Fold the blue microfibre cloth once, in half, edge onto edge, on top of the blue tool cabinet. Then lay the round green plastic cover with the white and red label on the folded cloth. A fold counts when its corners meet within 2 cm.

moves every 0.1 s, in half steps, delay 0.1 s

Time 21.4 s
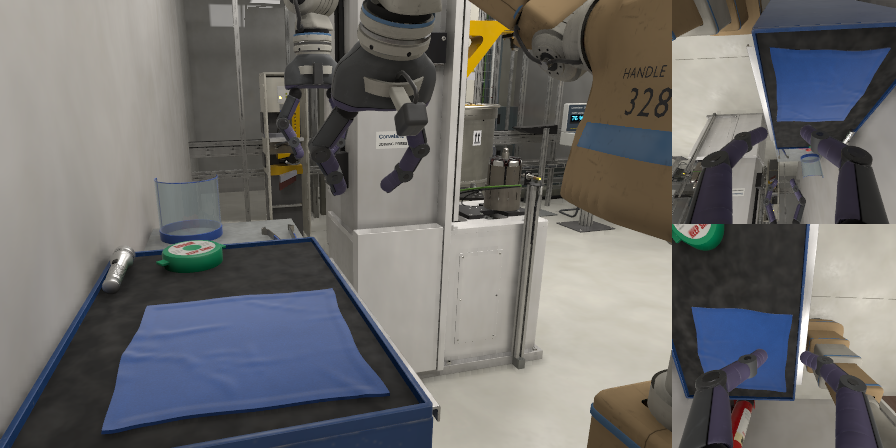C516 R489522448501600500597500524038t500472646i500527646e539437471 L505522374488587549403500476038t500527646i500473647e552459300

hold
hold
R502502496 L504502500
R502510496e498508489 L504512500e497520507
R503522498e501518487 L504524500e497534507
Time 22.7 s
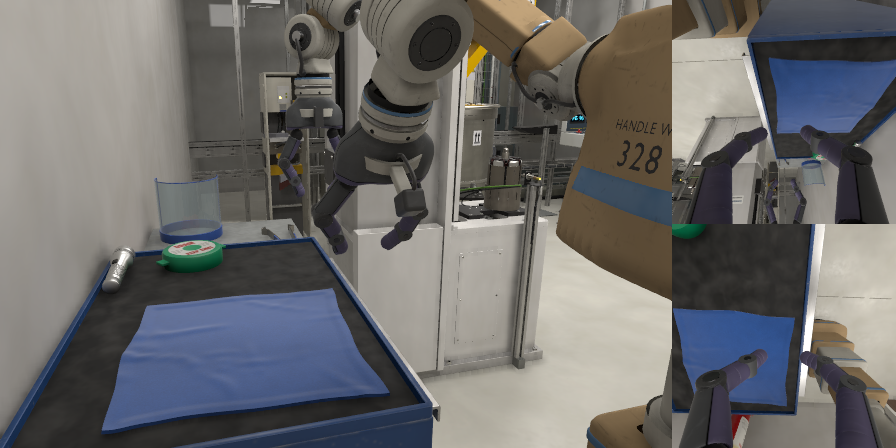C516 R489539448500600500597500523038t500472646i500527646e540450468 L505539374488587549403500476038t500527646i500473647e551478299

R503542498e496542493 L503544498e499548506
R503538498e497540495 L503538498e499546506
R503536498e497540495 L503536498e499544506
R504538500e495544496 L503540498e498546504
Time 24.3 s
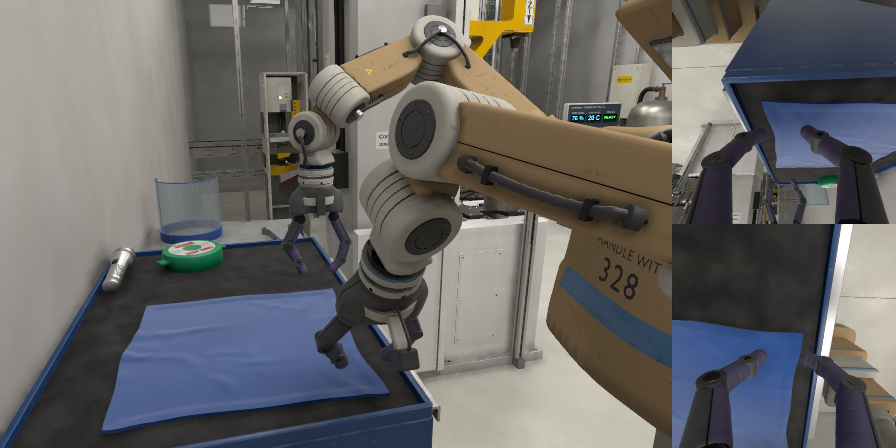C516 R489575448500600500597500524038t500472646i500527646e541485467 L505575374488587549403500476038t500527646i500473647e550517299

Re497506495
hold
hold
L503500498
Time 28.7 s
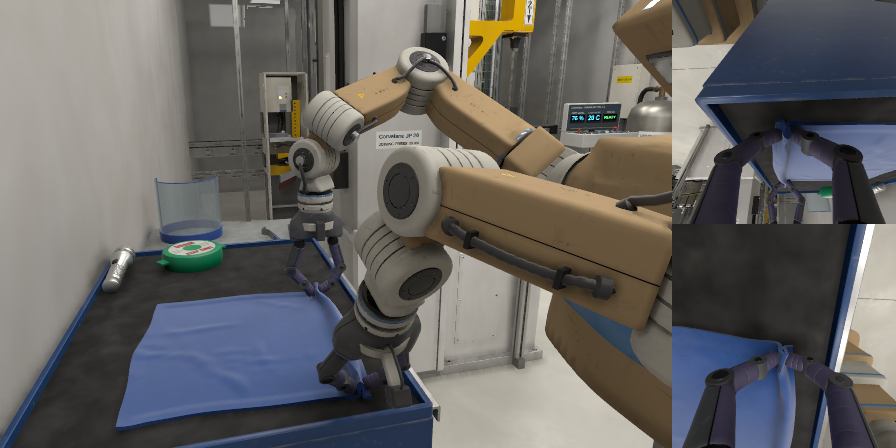C516 R488584448500600500597500524004t500487643i500507641e536495472 L504584376488587549403500476006t500513643i500491642e548523301

R503502498t500500501i500502502
Ri500503502 Lt500502502i500497502
Rt500499501i500503502
R503504501i500503502 L504504500
Rt500498502i500503502 Li500498501
R504502500t500496502i500505502 Lt500503501i500496501
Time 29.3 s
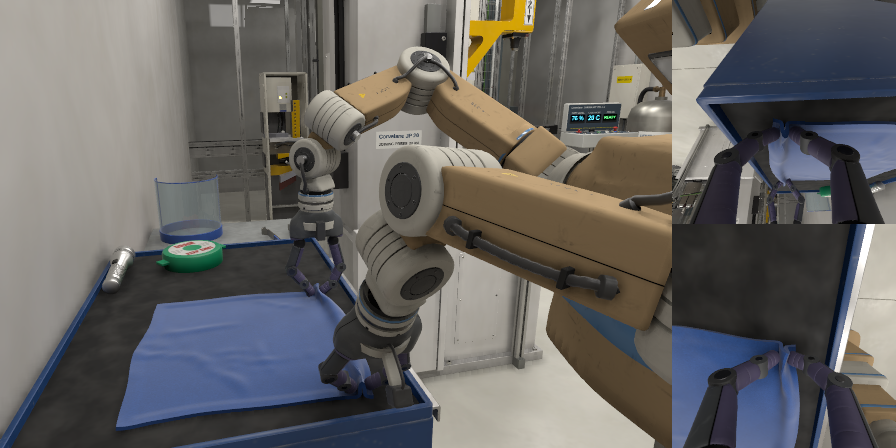C516 R488584448499600500597501524006t500487644i500510644e536495472 L504584376487586549403499476009t500513644i500488645e548523301

Rt500494502i500508502 Lt500505502i500494502
Rt500492502i500509502 L503502498t500507502i500492502
Ri500509502 Lt500507502
Rt500492502i500509502 Lt500508502i500493502
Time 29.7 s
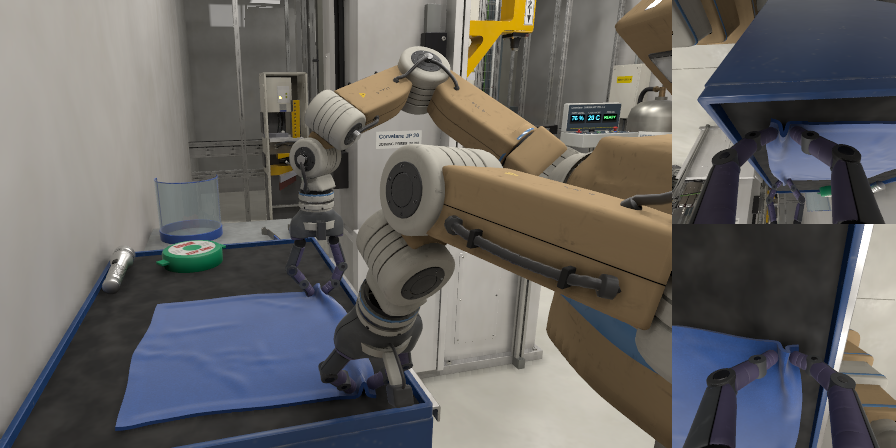C516 R489584448499600500597501524014t500484645i500514645e536495472 L504584376487586549403499476015t500516645i500484646e548523301

R502502499t500492502i500509502 Lt500507501i500494501
Ri500508502 Lt500507501i500494501
Rt500497501i500504501 Lt500503501i500498501
Rt500508498i500489497 Lt500493498i500510497
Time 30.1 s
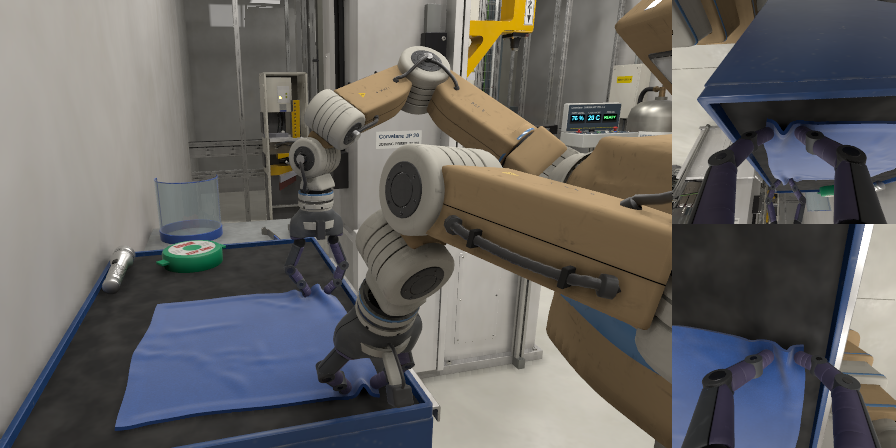C516 R488584448499600500597501524023t500480645i500519646e536495472 L504584376487586549403500476024t500521645i500480646e548523301

Rt500518493i500474489 Lt500483494i500525490
R504502500t500526487i500463479 L504502500t500474488i500536480
Rt500520490i500472484 L504500500t500478489i500530482
R504498500t500517492i500476487 Lt500482492i500524486
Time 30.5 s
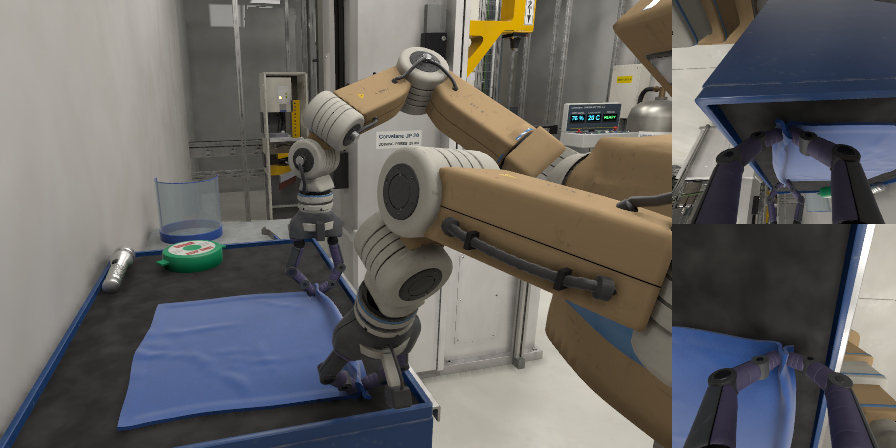C516 R488584448500600500597500524002t500489642i500508642e536495472 L504584376488587549403500476002t500511642i500493642e548523301

R504500500t500515494i500479490 L503502498t500485494i500521490
Rt500513495i500482492 Lt500488495i500518492
R503502498t500511496i500484493 Lt500490496i500515493
Rt500509497i500488495 L504504500t500493498i500511496
Ri500487495 Lt500492497i500512495
Rt500513494i500482491 Lt500486494i500520490
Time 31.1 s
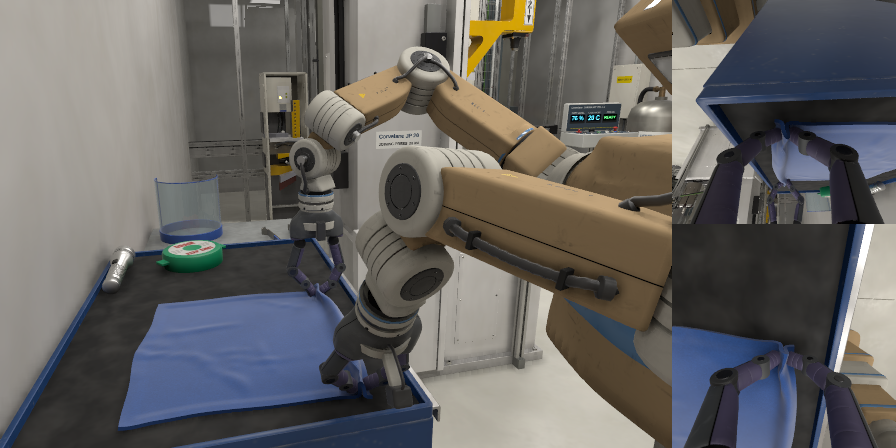C516 R488584448499600500597501524003t500489644i500508643e536495472 L504584376487586549403499476003t500511644i500492643e548523301

Rt500517492i500477488 L503504498t500482491i500525486
Rt500523488i500469481 L503502498t500477488i500531480
Rt500524487i500468479 Lt500477487i500532479
R504502500 Lt500477487
Ri500467479 L504504500t500477487i500533479
hold
hold
L504502500
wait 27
R502500499 L503500498
R502496499e491508497 L503498498
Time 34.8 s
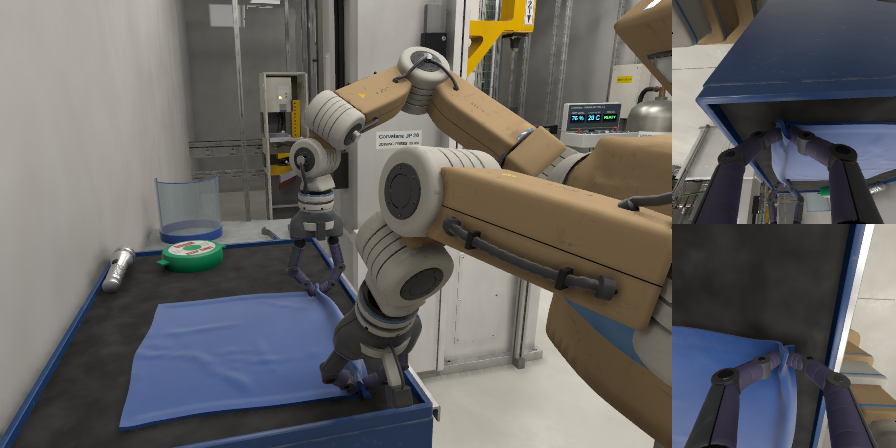C516 R488584448499600500597501524001t500490644i500508643e536495472 L504584376487586549403499476001t500510644i500492643e548523301

R504492500e493510500 L505494497
R504488500e497506502 L505488497
R506482498t500524486 L506482498t500476487
R506478498 L506478498502500499500i500533478
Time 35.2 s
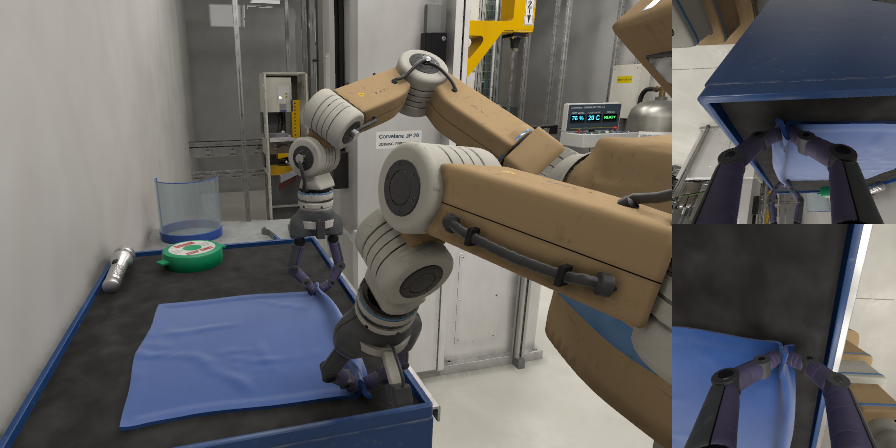C516 R488583448500600500597500524001t500490644i500508643e536495473 L504583376488587548403500476001t500510644i500492644e549522301

R508478497499500503500 L507478500
R506478498 L508476502
R506476498 L508476502t500476486
R509476499 L507476500
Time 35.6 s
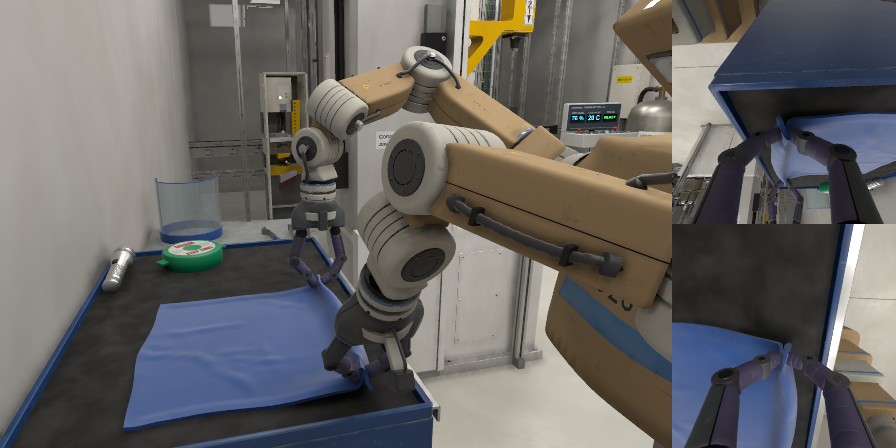C516 R489579448498600499597502524001t500490644i500508643e538493474 L505579377488586549403500476001t500510644i500492644e549520301

R511474498499500503500 L507474500
R511472498 L510472501
R510470501499500503500 L510472501
R510468501 L509472499
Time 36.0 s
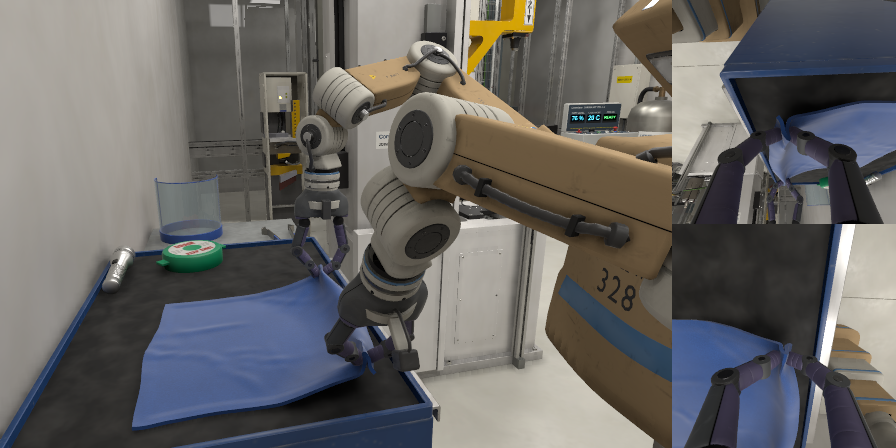C516 R491574448497600499597503524001t500490644i500508643e541491475 L506574377488586549403500476001t500510644i500492644e550517302

R510470501499500503500 L510470501
R510470501 L512468500
R511470502 L512468500e509472506
R511470502499500503500 L512468500e510468505
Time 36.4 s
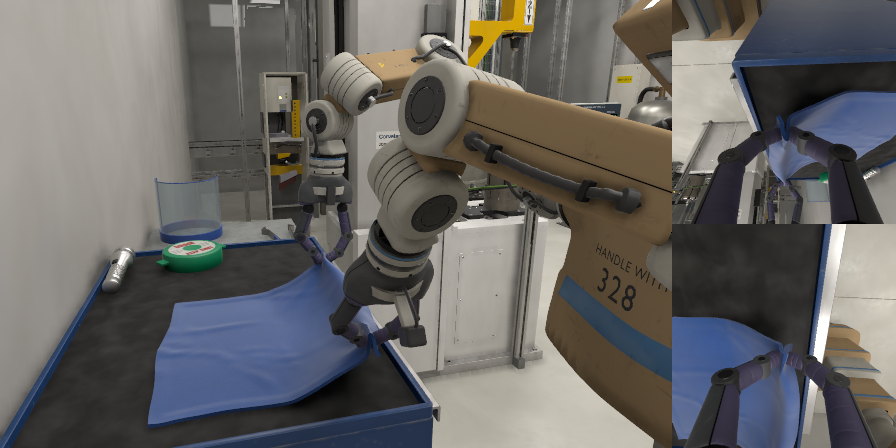C516 R492569448495600499597505524001t500490644i500508643e543489476 L507569377488586549403500476001t500510644i500492644e550514302

R510470501 L513470499
R510470501 L513470499
R512470500501500502500 L513472499
R512470500499500503500 L513472499
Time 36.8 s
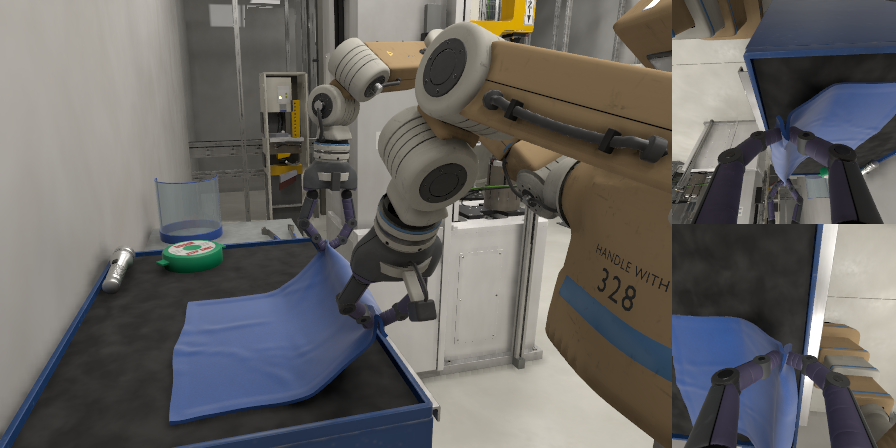C516 R493563449494600498597506524001t500490644i500508643e546487476 L509563378488586549403500476001t500510644i500492644e552509302

R512472500499500503500 L514472500
R513474501e516484495 L514472500
R513474501 L513474501e510476508
R513474501499500503500 L512478500e510476508
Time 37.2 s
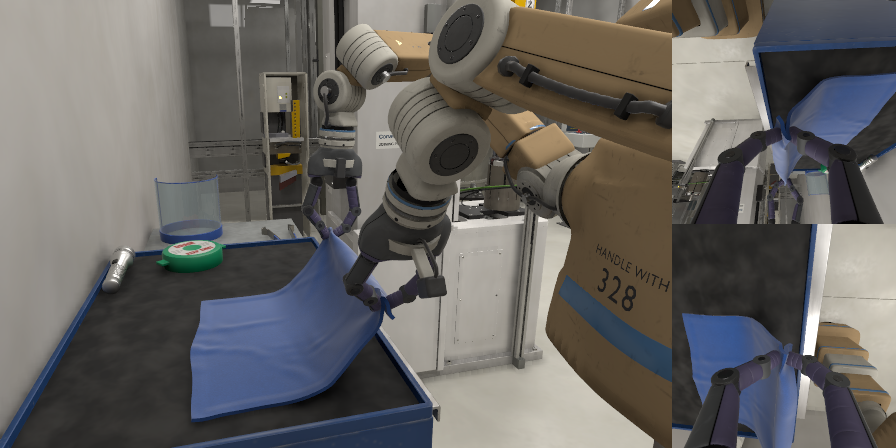C516 R495557449492600498597508524001t500490644i500507643e551483476 L511557378488586549403500476001t500510644i500492644e554504302

R512478500 L510478501
R510480501 L510480501
R506482498 L509484499
R506484498501500502500e509488492 L509486499
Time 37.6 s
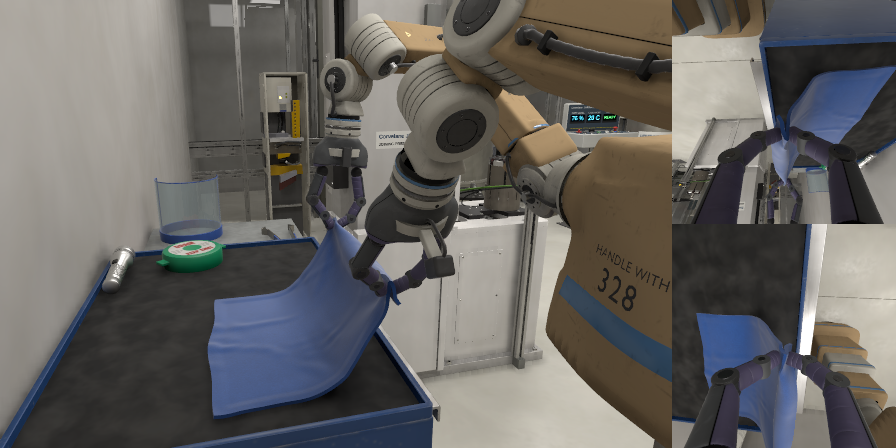C516 R497554450491600498597509524001t500490644i500507643e553482476 L513553378488586549403500476001t500510644i500492644e556501302

R506486498e511488491 L509488499
R506488498e507490493 L507490500
Re501496494
hold
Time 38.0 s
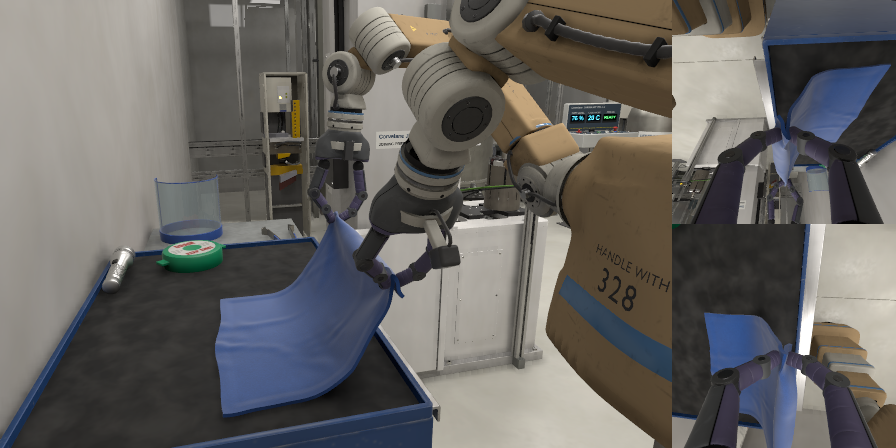C516 R498551450490600498597510524001t500490644i500507643e555480475 L514551379488586549403500476001t500510644i500492644e556500303

L503498498
hold
hold
R504496500498500501500
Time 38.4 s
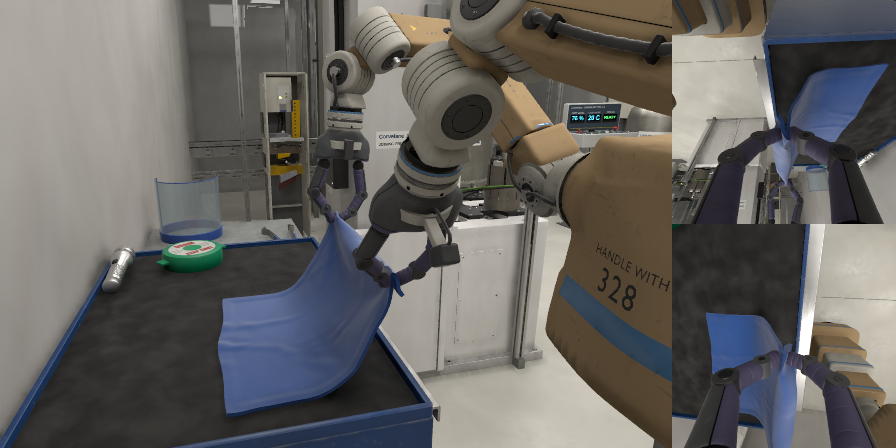C516 R497551450491600498597510524001t500490644i500507643e555480475 L514551379488586549403500476001t500510644i500492644e556500303

hold
hold
hold
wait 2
R503498498
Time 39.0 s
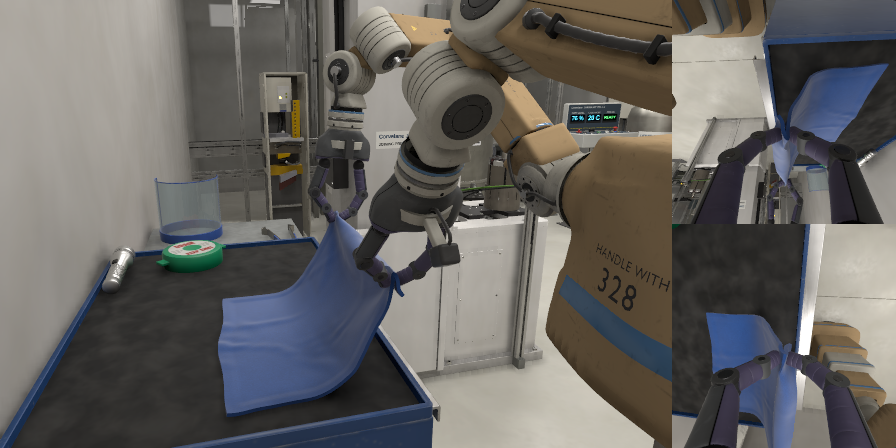C516 R498551450490599497597510524001t500490644i500507643e555480475 L514551379488586549403500476001t500510644i500492644e556500303

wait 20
R499496498 L501498497
R496496498499500503500 L495498496499500503500
R492498495 L490496495
R490498495499500503500 L488496496
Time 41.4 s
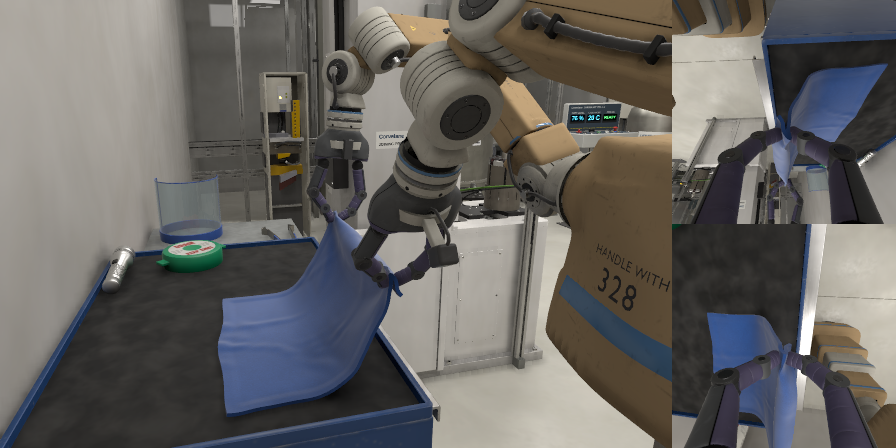C516 R497551450490599497596511524001t500490644i500507643e555480475 L512551378487586549403500476001t500510644i500492644e556500303

R488496496 L488496496502500503500
R485496495499500503500 L487498494
R482496495 L485498491502498503500
R480498494499500503500 L483498492502498503500
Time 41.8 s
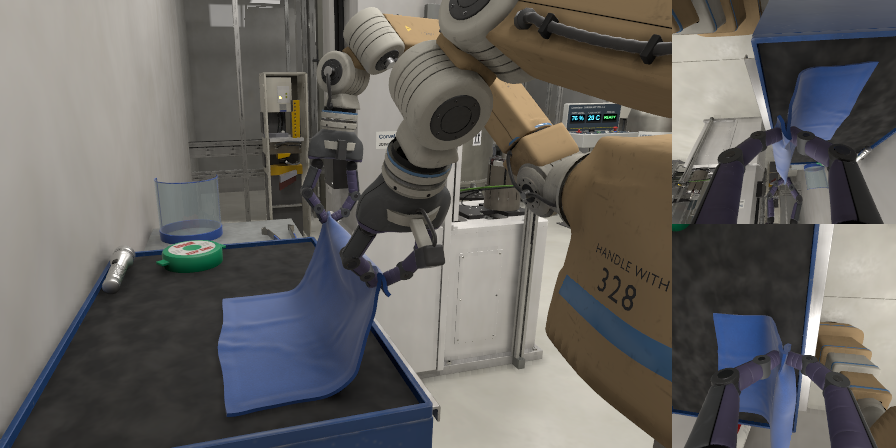C516 R493551449488599496596512524001t500490644i500507643e553480473 L509551378486586550403498476001t500510644i500492644e556500304

R477500494 L481498493500498504500
R477500494499500503500 L480500494502500506500
R478500492499500503500 L477500494502500506500
R480498494500500504500 L476504492503498505500
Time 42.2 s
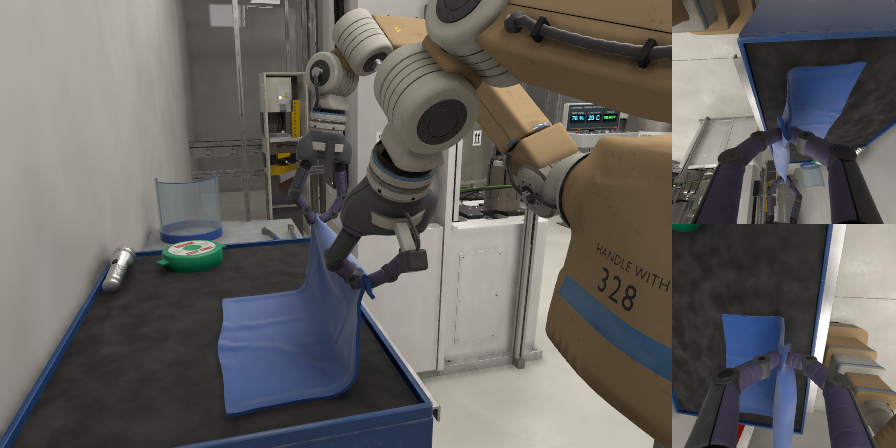C516 R488552448488599496596513524001t500490644i500507643e550480471 L505551377484585550403496475001t500510644i500492644e556501304

R478502492 L476504492503498505500
R475506495499500503500 L476506492503498508500
R474508493498500504500 L477510494501498509500
R474510493 L478514495503498508500
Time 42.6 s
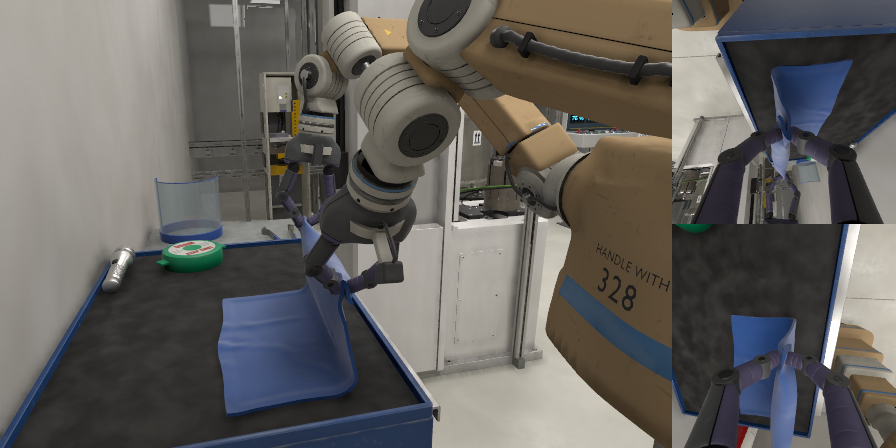C516 R483553447486599496596514524001t500490644i500507643e547481468 L499552376480583551404493474001t500510644i500492644e555502304

R474512493500500504500 L479514497503498508500
R475514495500500504500e471520492 L477514494501496509500
R478516495e470526498 L478518492501496509500
R481518496499500503500e471526500 L483520492500498507500
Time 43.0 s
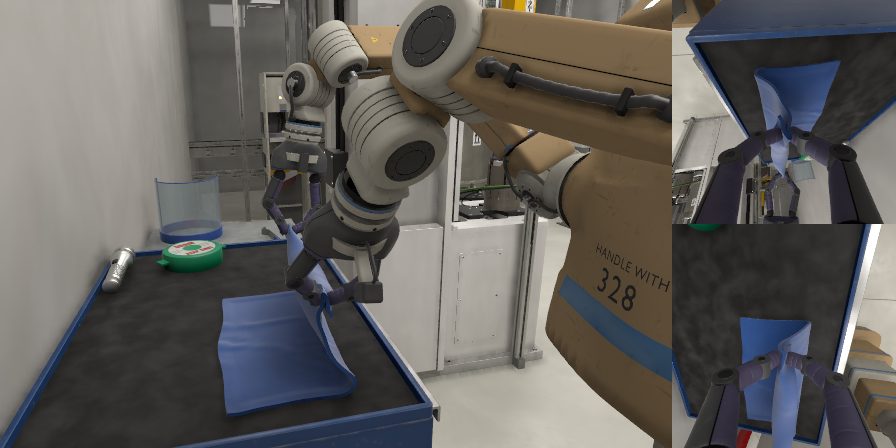C516 R476556446484599496596517524001t500489644i500507643e541485467 L492556375474581552405487472001t500510644i500492644e553506303

R481520496498500504500e473524499 L483520492498498508500
R481520496499500506500 L484520494497498507500
R481520496 L482522495497498507500
R483520496 L483524496
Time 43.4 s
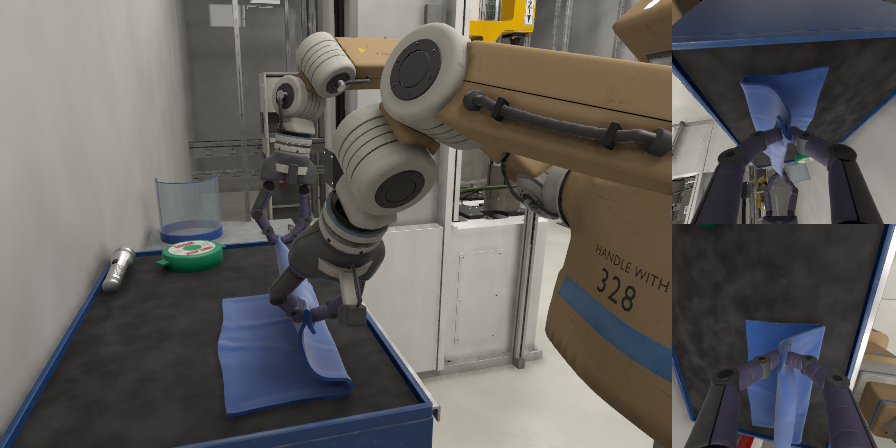C516 R472560446482598495595519524001t500489644i500507643e538488467 L489560374470581551406483471001t500510644i500492644e553508303

R485522495499500503500 L484524494498498504500
R487524494 L484522494498498504500
R487524494499500503500e477528501 L487522494498498504500
R487522494500500504500 L492526495
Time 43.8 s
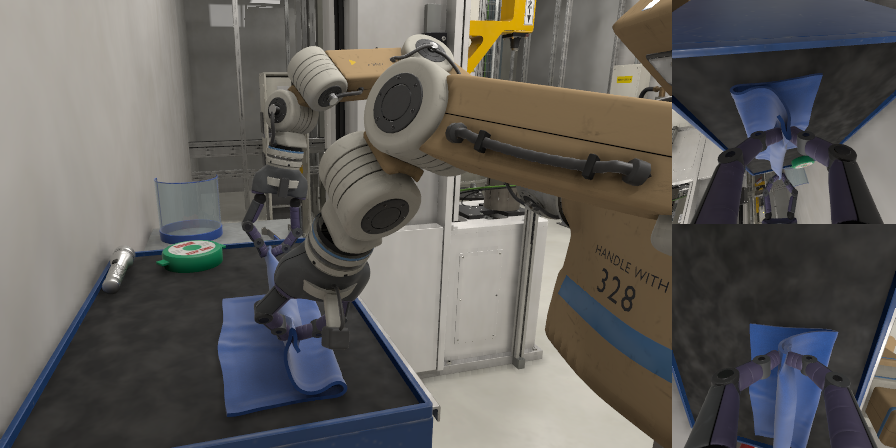C516 R468566445481598495595520524001t500489644i500507643e534492466 L484566373467581549407480470001t500510644i500492644e551512305

R488522496 L493524497499500503500
R491524497499500503500 L492522495499500503500
R493522497 L494520494499498503500
R496520498 L494520494
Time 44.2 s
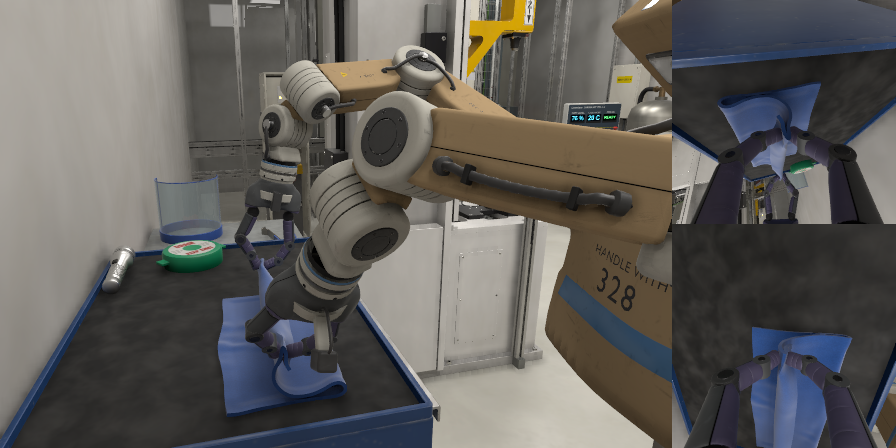C516 R465572444479598494595521524001t500489644i500507643e532496467 L481572373466581548407478470001t500510644i500492644e550515306

R495518496499500503500 L497518495
R495516496 L498518497501500502500
R495514496 L496516498
R496514498 L496516498
